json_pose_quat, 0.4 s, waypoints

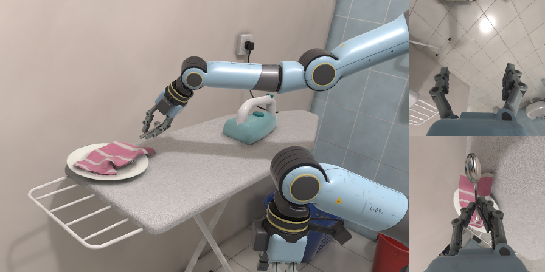R 737 -320 973, 46 -23 -86, -76 39 -52, 7. L 502 242 937, -1 0 -100, 0 100 0, 104. Camera 704 738 1426, -11 -91 -39, -99 7 12
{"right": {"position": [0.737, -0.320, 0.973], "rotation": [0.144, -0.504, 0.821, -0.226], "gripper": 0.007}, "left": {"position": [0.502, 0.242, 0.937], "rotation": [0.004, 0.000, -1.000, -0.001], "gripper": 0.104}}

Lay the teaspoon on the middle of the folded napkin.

{"right": {"position": [0.742, -0.322, 0.973], "rotation": [0.149, -0.503, 0.820, -0.230], "gripper": 0.005}, "left": {"position": [0.501, 0.242, 0.937], "rotation": [0.004, 0.000, -1.000, 0.000]}}
